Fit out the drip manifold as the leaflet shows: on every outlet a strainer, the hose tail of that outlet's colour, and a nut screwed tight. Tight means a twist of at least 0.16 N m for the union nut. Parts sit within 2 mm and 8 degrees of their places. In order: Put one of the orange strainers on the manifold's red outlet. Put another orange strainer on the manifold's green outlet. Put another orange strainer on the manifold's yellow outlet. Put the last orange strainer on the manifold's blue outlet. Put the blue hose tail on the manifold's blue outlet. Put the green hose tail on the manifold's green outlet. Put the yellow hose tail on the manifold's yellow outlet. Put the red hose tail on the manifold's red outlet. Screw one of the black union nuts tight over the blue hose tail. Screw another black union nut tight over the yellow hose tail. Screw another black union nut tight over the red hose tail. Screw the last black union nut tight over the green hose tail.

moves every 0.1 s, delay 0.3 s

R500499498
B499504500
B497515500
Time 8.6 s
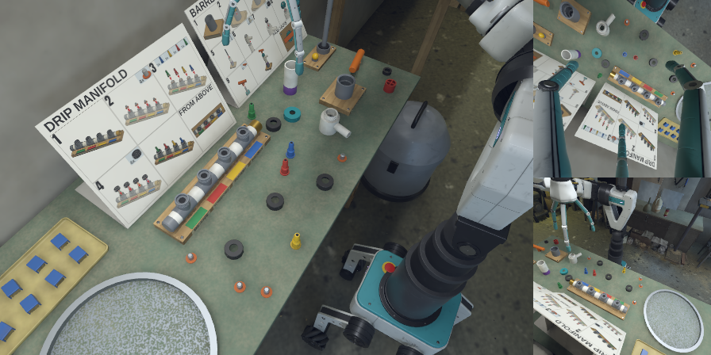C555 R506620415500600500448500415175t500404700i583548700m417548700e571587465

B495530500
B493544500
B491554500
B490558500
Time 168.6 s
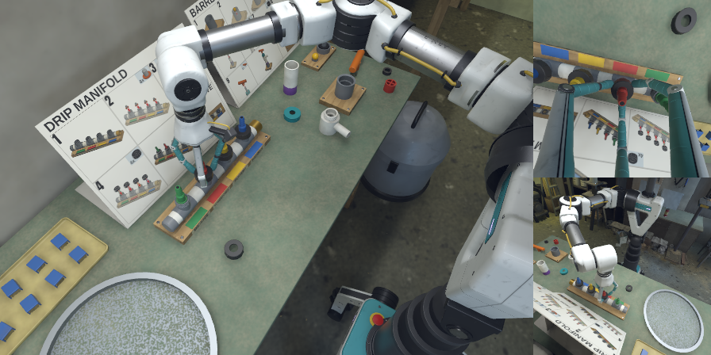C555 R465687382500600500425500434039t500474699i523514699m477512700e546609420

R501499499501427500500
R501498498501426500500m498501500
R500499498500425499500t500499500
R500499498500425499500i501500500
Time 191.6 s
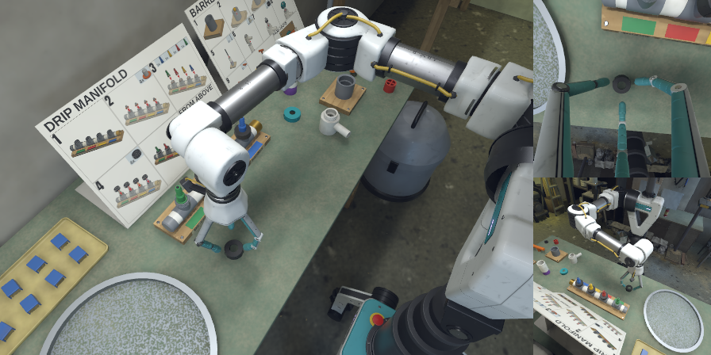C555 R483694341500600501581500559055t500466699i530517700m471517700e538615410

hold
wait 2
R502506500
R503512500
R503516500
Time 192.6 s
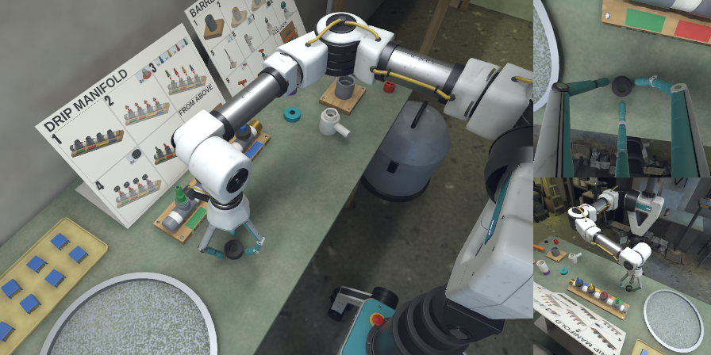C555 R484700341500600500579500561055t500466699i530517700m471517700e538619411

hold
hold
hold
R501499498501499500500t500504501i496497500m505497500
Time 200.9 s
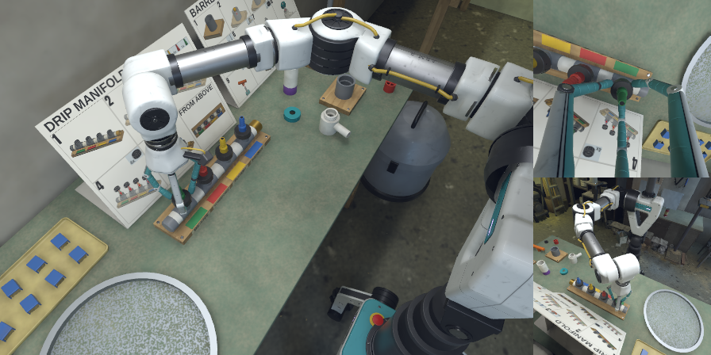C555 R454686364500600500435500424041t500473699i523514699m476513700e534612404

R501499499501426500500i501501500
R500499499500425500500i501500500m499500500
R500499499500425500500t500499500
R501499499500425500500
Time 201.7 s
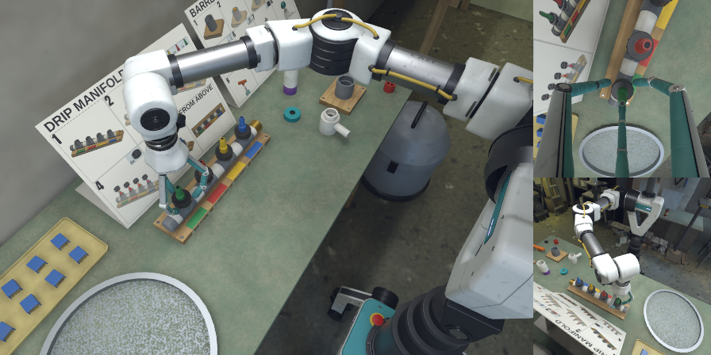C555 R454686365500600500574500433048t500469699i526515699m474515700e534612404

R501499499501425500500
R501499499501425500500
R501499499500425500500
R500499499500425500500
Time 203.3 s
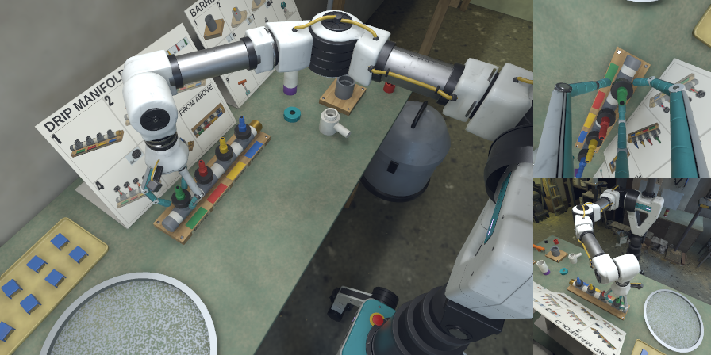C555 R454687365500600500418500558048t500469699i526515699m474515700e534613404

R500499499500501500500t500505500i496498500m505497500
R500499499500503500500
R500499499500505500500t500505500i496498500m505497500
R501499498500509501500t500501500i496498500m501500499
R501499498500518501500t500503499i496498499m505497498
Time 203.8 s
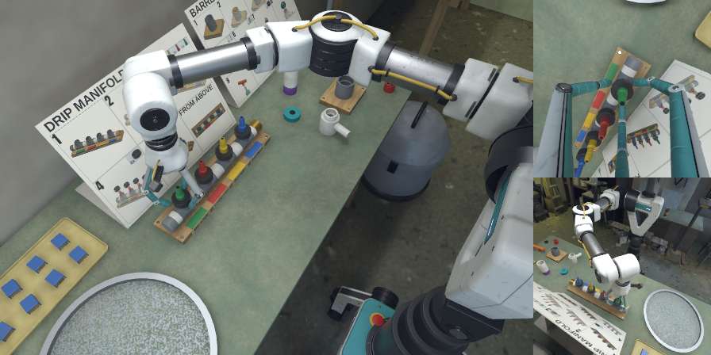C555 R454687365500600500418500558043t500472699i524514699m476514700e534613404

R500499499500530500500t500509498i490494497m512492496
R500499499500546500500t500510497i488494496m514489496
R501499499500560500500i487495496
R501499498500569500500m512490496
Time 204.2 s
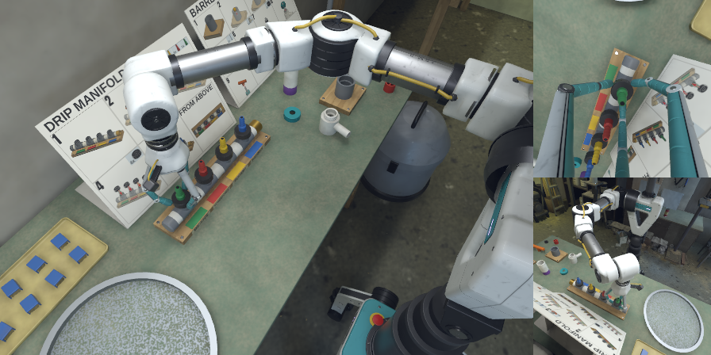C555 R454687364499600500427500568040t500474699i523512700m477515699e534613404

R501499499500573500500
R501499498500574500500i487496497
R501499498500575500500
R501498498500575500500
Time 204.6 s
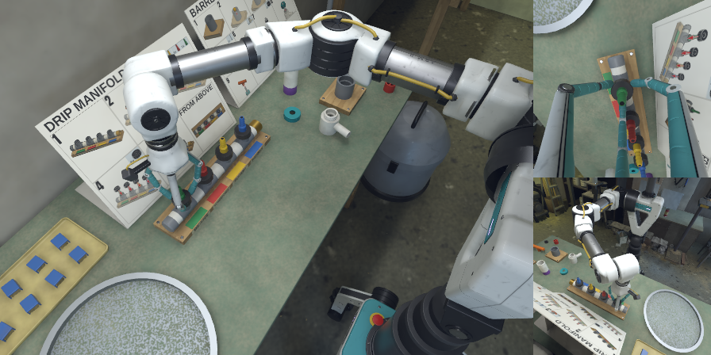C555 R454687365500600500486500599038t500475699i522512699m478514699e534613404

R501498498500575500500t500510498i485495496m514488496
R501499498500574500500t500511497i483494495m515487495
R501499498500574500500t500513497i481493494m517486494e498497498
R500499498500574500500
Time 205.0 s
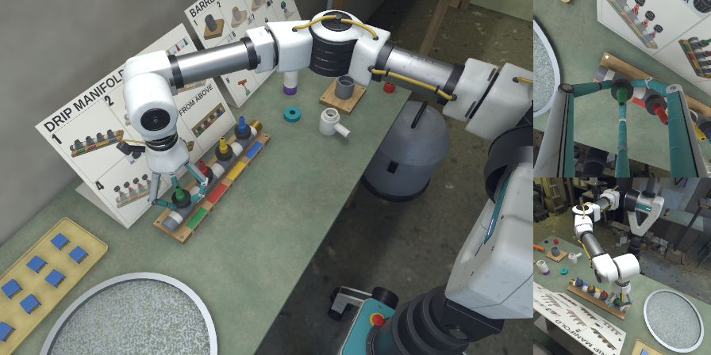C555 R454687365500600500566500575038t500475699i522512699m478514699e534613404

R500498498500575500500
R500499498500575500500t500510497i484495495m514488495
R500499498500575501500t500512497i482494495m516487494
R500498498500574501500m517486494
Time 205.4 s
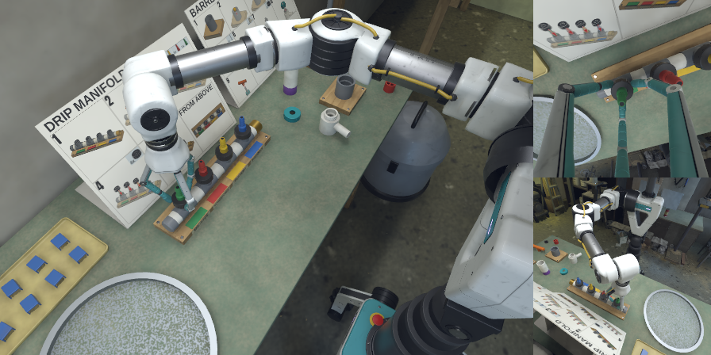C555 R454687365500600500600500499037t500475699i522512699m479513699e534612404

R500498498500574500500
R500498498500574500500
R500499498500575500500
R500498498500575500500
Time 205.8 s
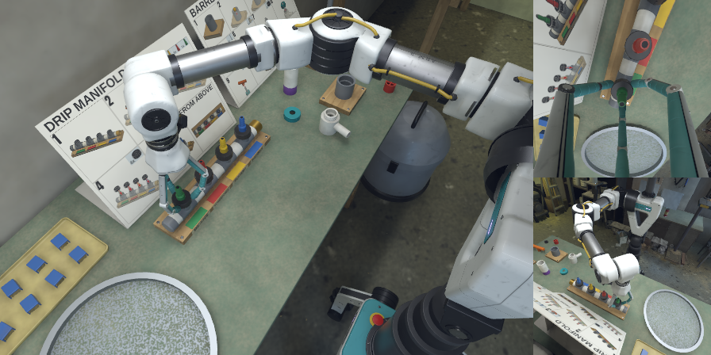C555 R454687365500600500572500430037t500475699i522512699m478513699e534612404

R500498498500575500500
R500498499500574500500
R500498499500570500500
R500498499500551501500t500511497i485496496m514489495
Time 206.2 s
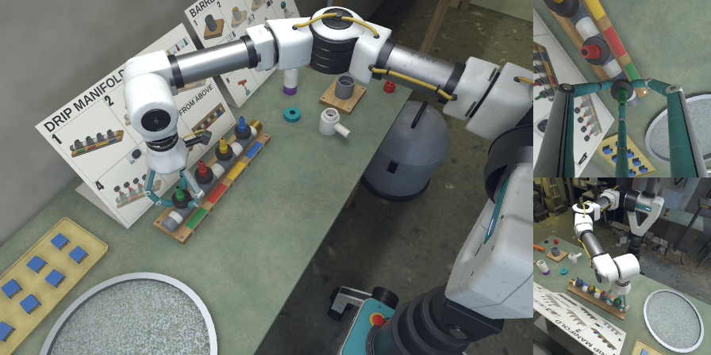C555 R454687364500600500483500401037t500475699i521512699m478513699e534612404

Rt500509498i487497497m512490496
hold
R500498499500503500500t500511497i485495496m514489495
Rt500510497i487496496m513490495
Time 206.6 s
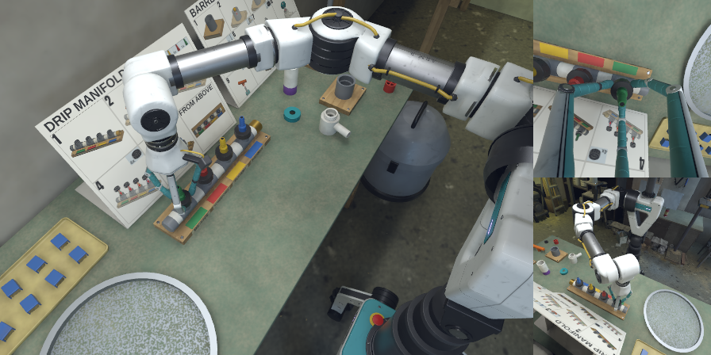C555 R454687364500600500422500437037t500475699i521512699m478512699e534612404

Rt500512497i485495496m514489495
R500499499500499500500t500506499i493497498m507494498
R501498499500498500500t500500501i500500501m500500501
R501498499501492500500t500499500i501501500m499501500
R501499499501483500500t500499500i501501500m499501500
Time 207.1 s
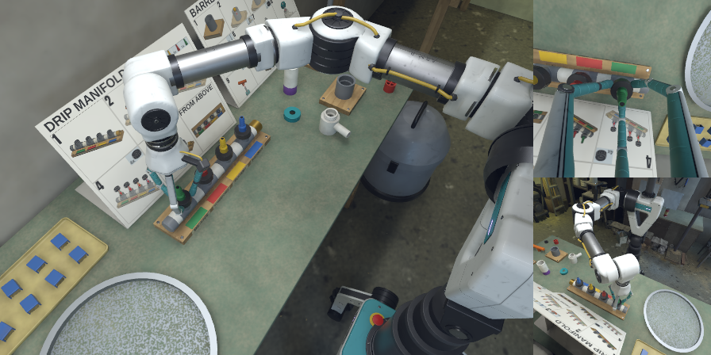C555 R454687364500600500419500441037t500474699i521513699m478512699e534611404

R500499499501468500500t500498499i501501499m499501499
R500499498500450500500t500497500i502501500m498501500
R501499499500437499500t500498500
R501500499500429499500i502501500m498501500
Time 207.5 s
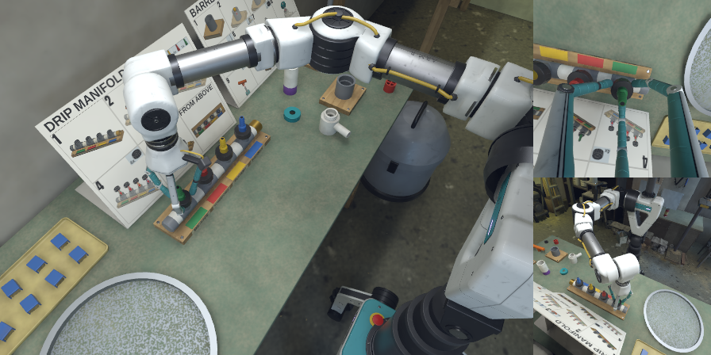C555 R454687365500600500422500437041t500473700i523514700m476513700e534611404

R501499499500426500500i502500500
R500499498500425500500t500499500
R500499498501425500500
R500499498501425500500
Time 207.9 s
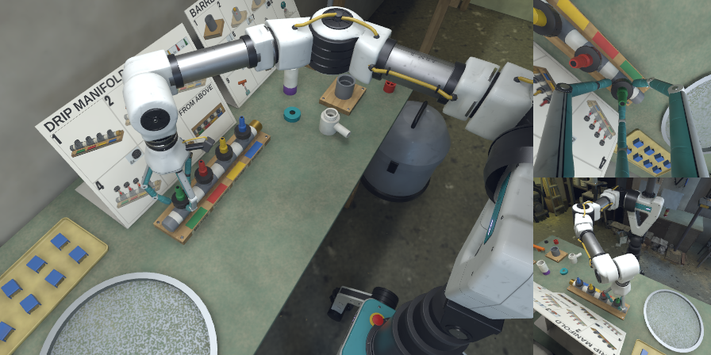C555 R454687365500600500469500405046t500470699i524515699m475514700e534612404

R501499499501425500500
R501499499500426500500
R501499499500426500500
R501499499500425500500
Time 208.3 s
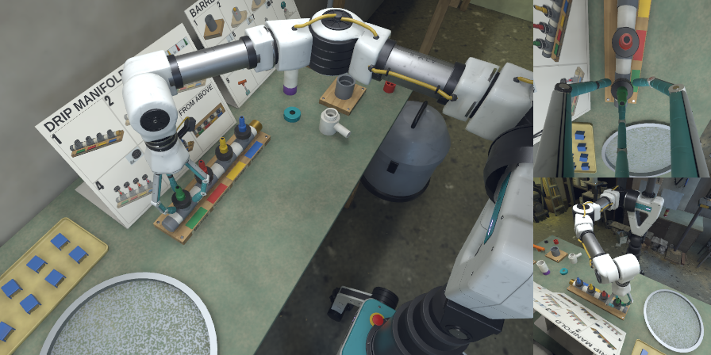C555 R454687364500600500561500421048t500469699i526515699m474515700e534612404

R500499499500425500500
R501499499500425500500
R500499499500425500500
R501499498501425500500
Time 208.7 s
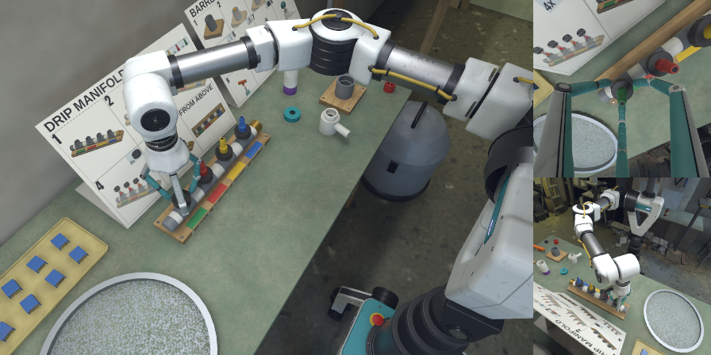C555 R454687364500600500599500484048t500469699i526515699m474515700e534613404

R500499498501425500500
R501499498500425500500
R500499499500425500500
R501499499500426500500
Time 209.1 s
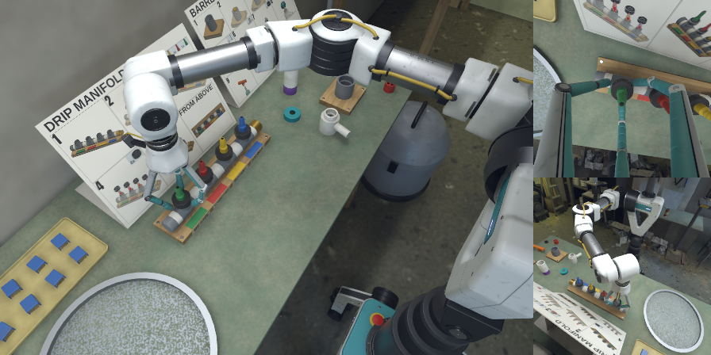C555 R454687365500600500569500573048t500469699i526515699m474515700e534613404

R500499499500426500500
R500499499501425500500
R500499499501438500500
R501499499501461500500
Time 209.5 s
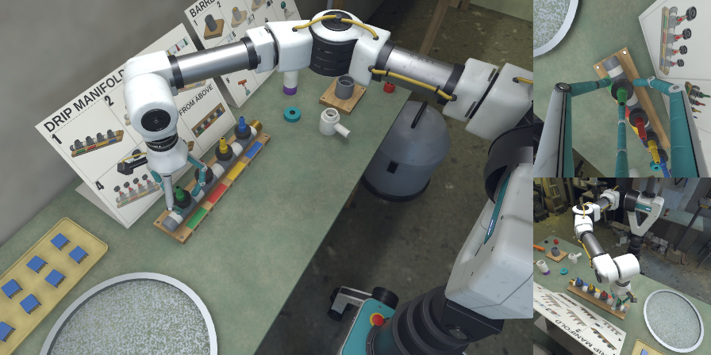C555 R454687364500600500489500599048t500469699i526515699m474515700e534613404

hold
hold
hold
hold
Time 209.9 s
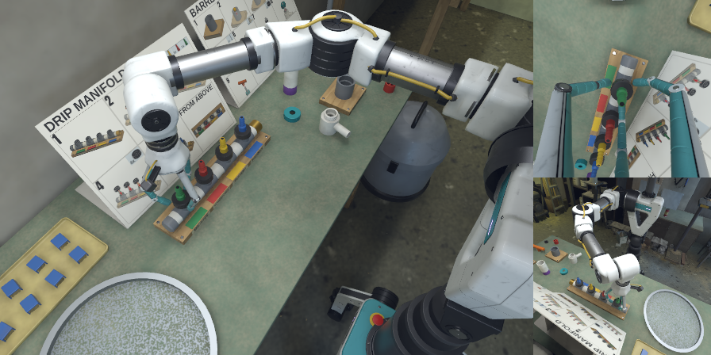C555 R454687364499600500426499567048t500469699i526515699m474515700e534613404

R500498499500501500500t500503500i498499500m503499500
R500498498500503500500t500505500i496498500m505498500
R500499498500505500500i496498500m505497500
R501499498500509500500t500505500i496497500m504497500
R501499499500518500500t500499500i496497500m500499500
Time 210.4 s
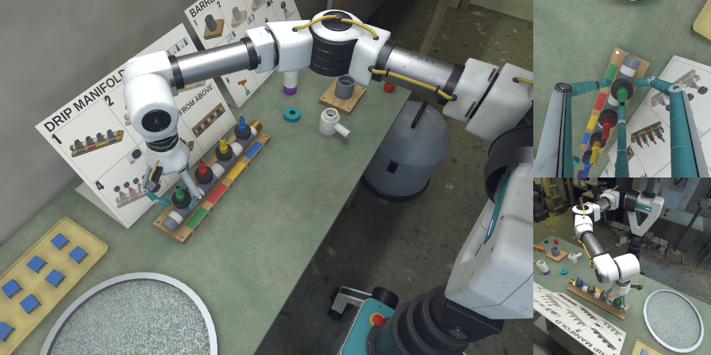C555 R454687365499600501423499564047t500470699i526515699m474515700e534613404

R501499499500530500500t500502499i497498499m504497498
R500499499500546500500t500507498i490495497m510493497
R501499498500559500500t500511497i487495496m513491496
R501499498500568500500i487495496
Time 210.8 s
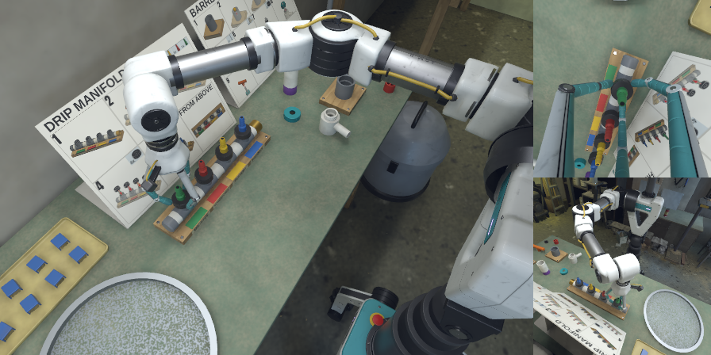C555 R454687364500600500430499571040t500474700i523513700m477514700e534613404

R501499498500572500500
R501499499500573501500
R501499499500573501500m512491496
R501499499500573501500i486494496m513490496
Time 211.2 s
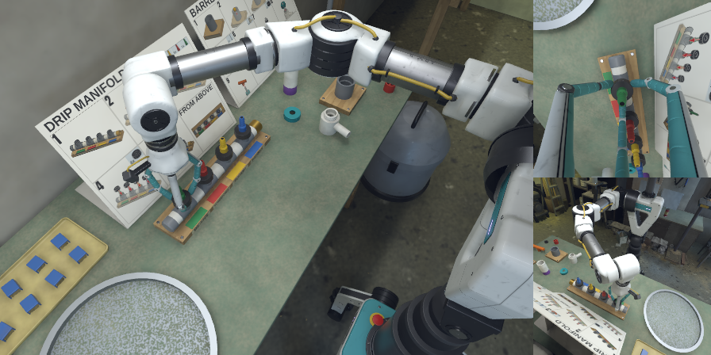C555 R454687364500600500483500599037t500475699i522512699m478513699e534613404

R500499498500573500500i487495496m512491496
R500499498500573500500
R501499498500573500500
R501499498500573501500
